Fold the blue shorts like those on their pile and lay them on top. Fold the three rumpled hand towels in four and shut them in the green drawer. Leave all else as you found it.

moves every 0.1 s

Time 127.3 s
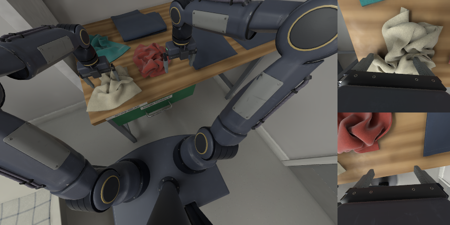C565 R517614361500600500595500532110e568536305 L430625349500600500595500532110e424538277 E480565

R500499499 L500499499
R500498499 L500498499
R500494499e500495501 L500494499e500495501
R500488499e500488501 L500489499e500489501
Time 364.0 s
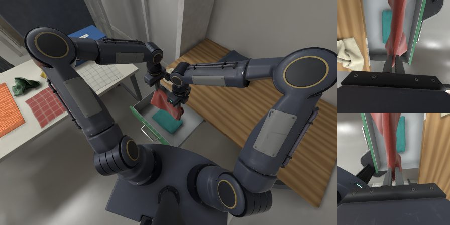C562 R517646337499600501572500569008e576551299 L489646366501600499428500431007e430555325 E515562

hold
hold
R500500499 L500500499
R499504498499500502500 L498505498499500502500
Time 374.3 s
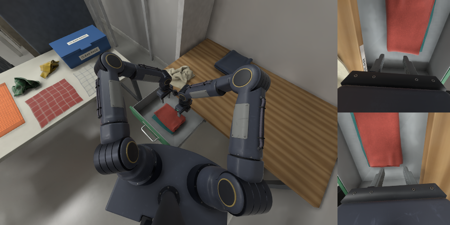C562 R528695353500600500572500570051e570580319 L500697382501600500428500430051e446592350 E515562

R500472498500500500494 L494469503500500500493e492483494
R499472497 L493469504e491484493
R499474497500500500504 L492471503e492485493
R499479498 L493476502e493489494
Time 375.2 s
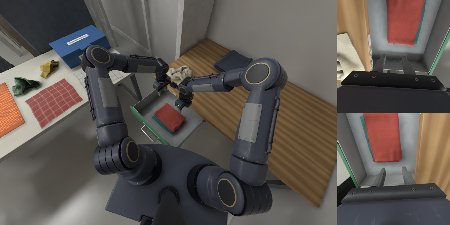C562 R528681352500600500572500569045e573570314 L496681385501600500428500431044e440581346 E515562

hold
hold
R501500499
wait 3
R500499501501504500500 L499498501500497500500
R499498502501508500500 L498497503500493500500
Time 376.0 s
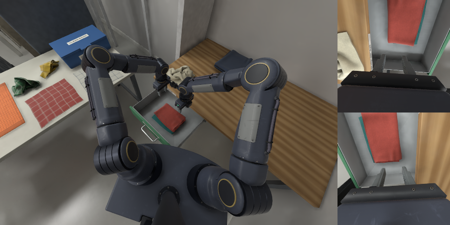C562 R528681352500600501574500567045e573570314 L495681385501600500430500429044e440581346 E515562

R497496504501512500500 L496497505500489500500
R495496506501515500500 L495497506500486499500
R495497506501516500500 L495496507500485499500
R495497506501517500503 L494496507500485499500
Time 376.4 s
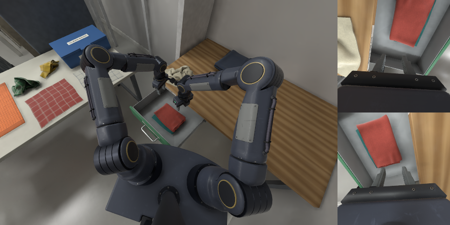C562 R526680355500600502587499549045e569569314 L493680388502600500445501416044e440581346 E515562

R496496506501516500500 L495496507500485499500
R495496506501516500500 L495497507500484499500
R496497506501516500500e495502502 L495497507500485499500
R496497506501516500496 L495496507500485499500
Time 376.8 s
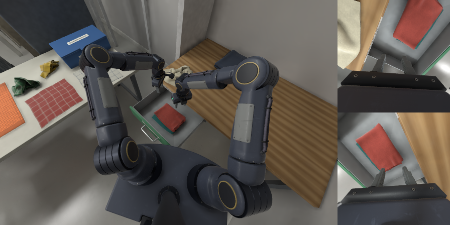C562 R524679358501600503596498528048e566569314 L491679392503600500465501406044e440580345 E515562

R496497506501517501500 L495496507500485500500
R495496506501517501495 L495496507500485500503
R496496506501517500505 L495496507500485499500
R496496507501516500500 L495496507500484499500e497504501
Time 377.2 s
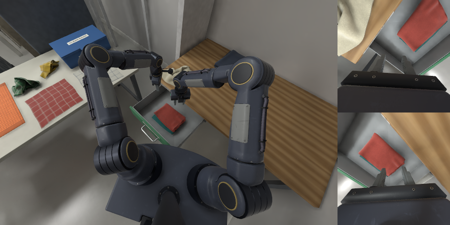C562 R522678361501600504600499506043e563569315 L489678395504600500484501401044e440580345 E515562

R495497507501516500500 L495497507500484499500e498504501
R496497507501517500500 L495497507500485499503
R496497506502517500500 L495496507500485499496
R496496506502516500500 L495495507500485499495
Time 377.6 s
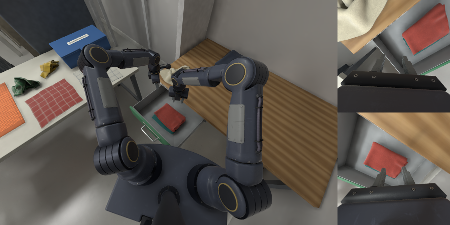C562 R520677364503600505598499479043e558568315 L486677399505600501510501400047e439580345 E515562

R496496506501516500500 L495496507500485499500
R496496506501516501500 L495496507500485499505
R496497505501516500500 L495496507500486499500
R496497505501515500500 L495497506500486500500
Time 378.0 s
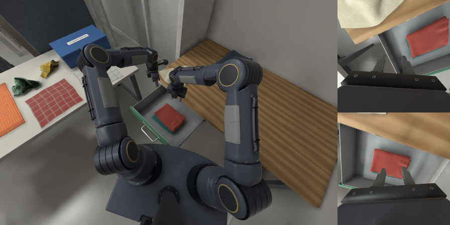C562 R518675367504600506590499457043e554568315 L484675402507600502530500405042e439580345 E515562

R497497504501513500500 L496497505500488500500
R498497504501509500500 L498498503500491500500
R499498501501505500500 L499498501
hold
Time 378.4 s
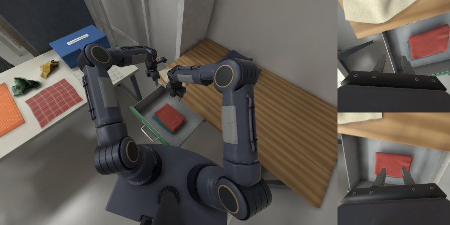C562 R517675369505600506584500447043e552569314 L483675404506600503540500409042e440579345 E515562

hold
hold
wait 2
B503500500
B513500500
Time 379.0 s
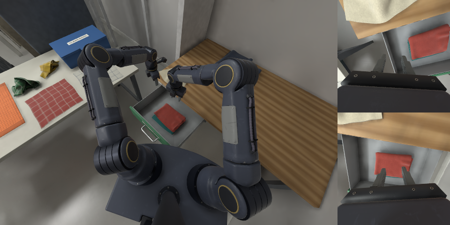C562 R517675369505600507585500447043e552569315 L483675404506600503540500408042e440579345 E515562

B527500500
B540500500
B549500500
B554500500
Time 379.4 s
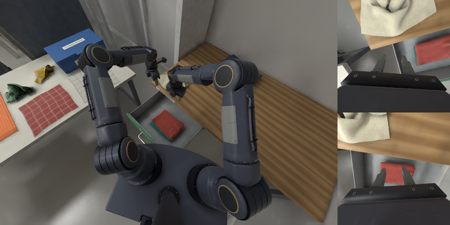C562 R517675369505600506585500447043e551569312 L483675404506600503540500408042e439580343 E515562

R500498498 B557500500
B554500500
B548500501
B537500500
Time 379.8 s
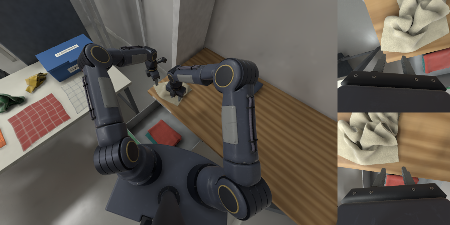C562 R517675369504600506585500447043e551569314 L483675403506600503540500408042e440579344 E515562

B523500500
hold
hold
hold
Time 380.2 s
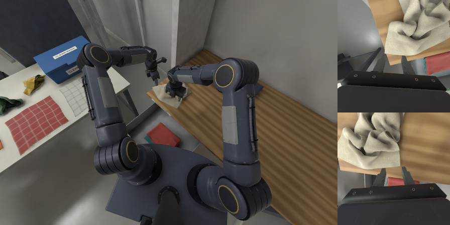C562 R517674369505600507585500447043e552568314 L483675404506600503540500408042e440579345 E515562

hold
hold
hold
hold
hold
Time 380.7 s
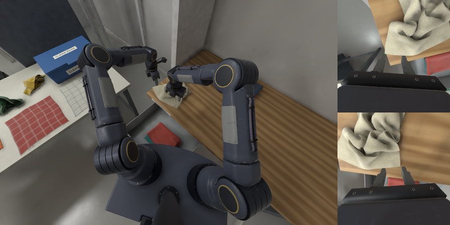C562 R517675369505600506585500447043e552569314 L483675404506600503540500408042e440579345 E515562

E490496
E469485
E446475
E439471
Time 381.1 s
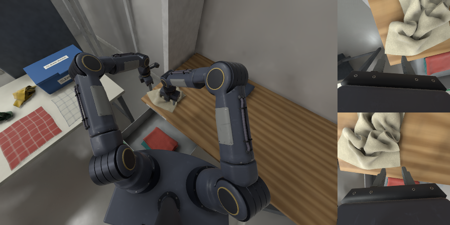C561 R508675369504600507588500452043e546569317 L472675402506600503546500411042e433580340 E511560

E453478
hold
hold
hold
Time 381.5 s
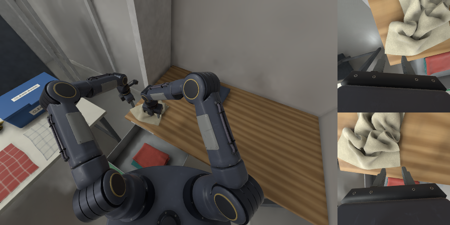C555 R482677366503600507595500470043e530570322 L440677391505600504562500422042e414581323 E500555

hold
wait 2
R501505499 L501505499
R501511499 L500511499
R501518499 L499518499
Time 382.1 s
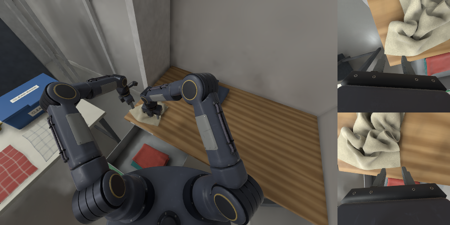C555 R482679366503600507596500471043e529572323 L440679391505600504563500422042e413583323 E500555

R501522499 L499522499500501500500
R501524499 L499524498
R501524498 L499523499501501500500
R501520498 L499519499
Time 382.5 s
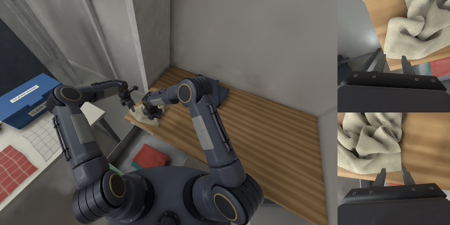C555 R482689366503600507596500471043e526578325 L439689391506600504562500421042e413588325 E500555

R502514498 L500514499
R501507499 L501507499
R501502499
hold
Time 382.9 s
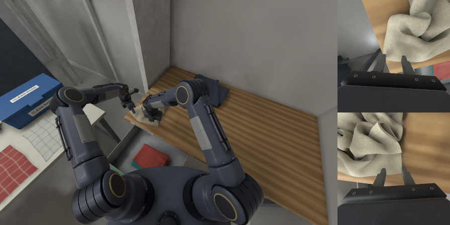C555 R482693366503600507596500471043e525580326 L439693391505600505562500421042e414591326 E500555

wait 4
L501498500
hold
hold
hold
R501504499 L501504499
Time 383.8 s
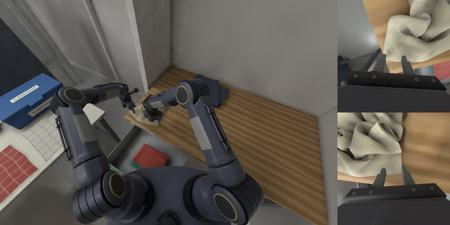C555 R482693366503600507596500471043e525580326 L439693391505600505562500421042e414591326 E500555

R501509499 L501508498
R502511499 L501511498
R501510499 L501510499
R501505500 L500506499
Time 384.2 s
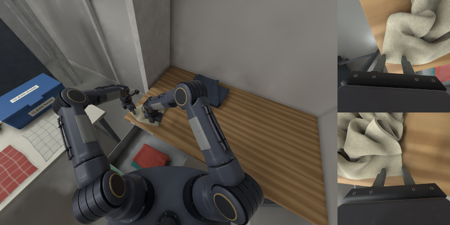C555 R482697365503600507596499471043e524583327 L439697391506600505562500421042e414593327 E500555

R501502499
hold
hold
R500502500500500500490 L502501498500500500490
R498502500500500500490 L502501497500500500490
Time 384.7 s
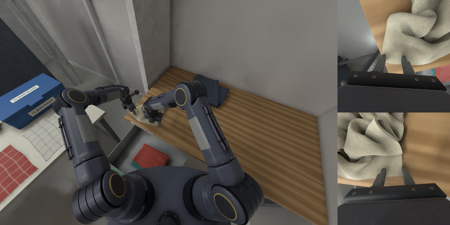C555 R482697366502600508596500471043e524583327 L439698391506600505562500421042e414594328 E500555

R497502500500500500490 L503501496500500500490
R497502499 L503501495
R498502499499500500490 L503501496500500500490
R497502499499500500490 L503501496500500500490
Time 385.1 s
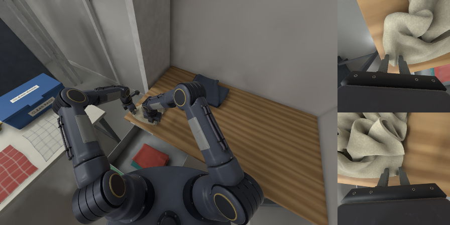C555 R480697367502600507596500470023e523584327 L440698390506600505562500421022e414593327 E500555

R497502499500500500490 L503501496500500500490
R497502499500500500490 L503502496500500500490
R498502499500500500492 L503502496500500500492
R498502500500500500493 L503502495500500500494
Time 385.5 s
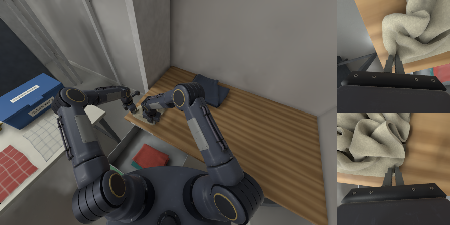C555 R479697367502600507595500470005e522585327 L440698389506600505562500421005e414592327 E500555

R498502500 L503502495
R498502500 L503502495
R499502499
L502502497499500500490
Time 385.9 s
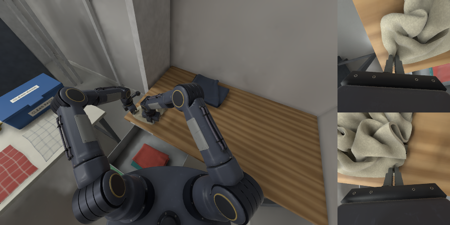C555 R478697367502600507595500470005e522585327 L441698388506600505562501421004e414591327 E500555

hold
hold
R501495498 L502494499500498500500
R502486499501501499500 L503484500501496499500
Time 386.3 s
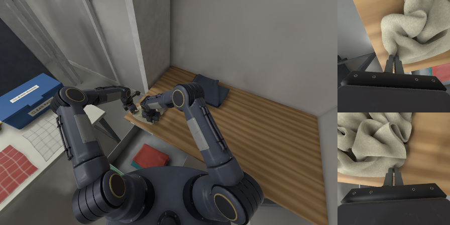C555 R478696367502600507595500470005e522585327 L441696388506600505563500422004e414591327 E500555

R504474499502503499500 L503473503502493498500
R505464499503504499500 L503465504502491498500e497483492
R506461499503505499500 L504462504502490498500
R506463500503505499500 L504462504502490498500
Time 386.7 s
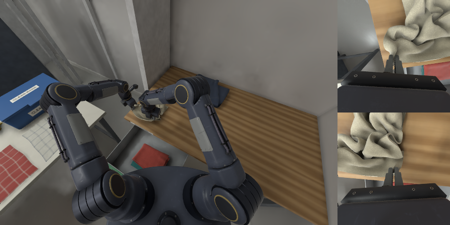C555 R480682367504599511593500464004e523575323 L442682390508599509572501430004e413583323 E500555

R506462501504504499500e508477490 L504461505503490497500
R508462500504504498500 L503461504503491497500
R509462502505503497500 L504462504504493497500
R509462502507502497500 L506462504506494496500
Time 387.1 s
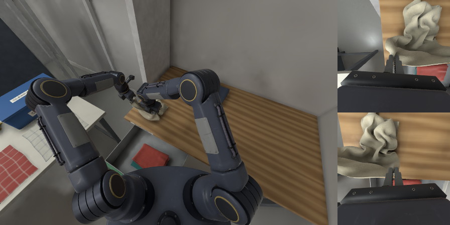C555 R483667368508598518592500460004e526564317 L444666392511598515579500439004e413574318 E500555

R510463503508502497500 L508463504507495495500
R510463503507502496500 L508463503507496496500
R511463505507502496500 L509463503507496496500
R511464504507502497500 L510464502507495495500
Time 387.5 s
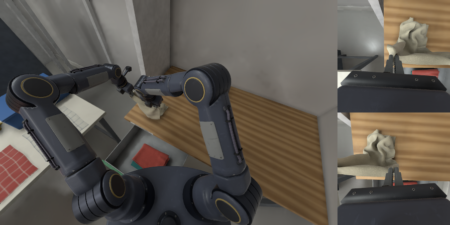C555 R487651370514595528590500457004e528555309 L447651394516595526583501444004e412565312 E500555

R512463504508503497500 L510463501507495495500e497485484
R512462503508503496500 L510463500507495496500e498486484
R512462503507502496500 L510463500507495496500
R512463502507502496500 L511463499507495495500
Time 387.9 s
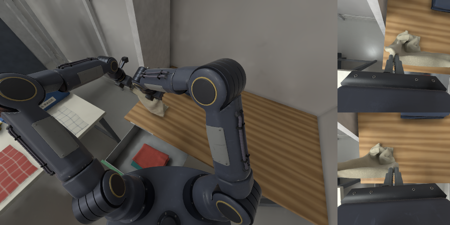C555 R491635372519591537589500454004e530548302 L451636394520591537587501450004e412558304 E500555

R512463501507501496500 L511462498507496495500
R510463498507501497500 L509462497507497496500
R510463498507500497500 L509462497506497497500
R511463497506499497500 L510462497506498497500
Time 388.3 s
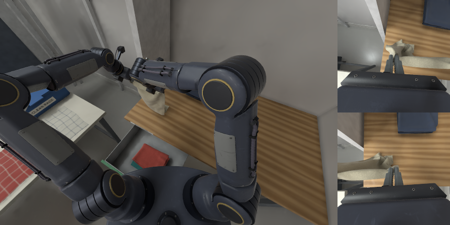C555 R495620372524586546589500454004e533542294 L455620394524586546589500454004e413552297 E500555

R511462497506499497500 L510462496506499497500
R511462497506499497500 L510462495506499497500
R511462496506499497500 L510462494505498498500
R512462496506499497500 L511463494505498497500
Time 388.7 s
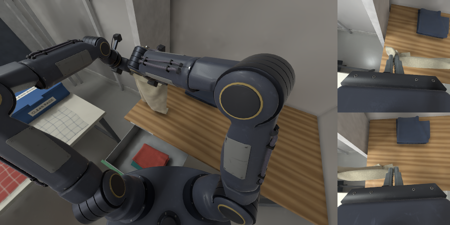C555 R499605371526581553589500455004e538537287 L458605392526581552590500455004e414546289 E500555

R513463495506499497500 L512463494506499497500
R514463495506499497500 L513463493507499497500
R516465493507499497500 L516464491507498497500
R520467492507499496500 L520467489507498497500
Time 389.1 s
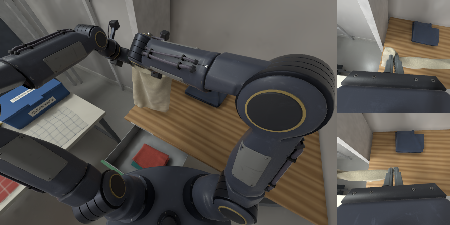C555 R505590369529574561590500457004e544534280 L464590389529574560590500457004e417542282 E500555

R524474488507499497500 L524474485507498497500
R528482484505498498500 L527481482506498497500
R530488480504498498500 L529486479504498498500
R531490478 L530489476503498499500
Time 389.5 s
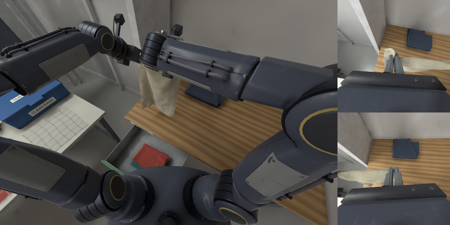C555 R516583362530569566591500459004e554530272 L475583382530569566591500459004e420538274 E500555

R530492477502499499500 L529492475502498499500
R530493477502499499500 L528493475
R529494477502499499500 L528494475501499499500
R529495477501499499500 L528495475502498499500
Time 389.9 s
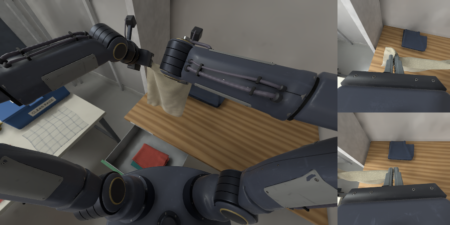C555 R528580353529567569592500461004e568530263 L486580371529567568592500461004e423535269 E500555

R528496477501499499500 L528496474
R528497476501499499500 L527497474501499500500
R528497476501499500500 L527497474501499500500
R529497476501499500500 L527497474501498499500
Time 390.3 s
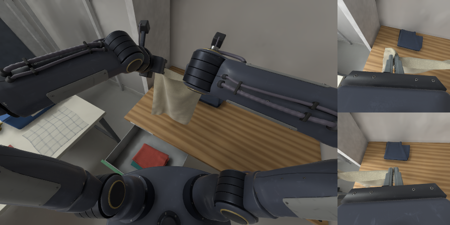C555 R540579343528565570593500463004e582534254 L497579361528566570593500462004e424534266 E500555

R529498475501499499500 L528497473501498499500
R528499476 L527498474
R522499481501500499500 L522499480501499500500
R516499486 L515499486
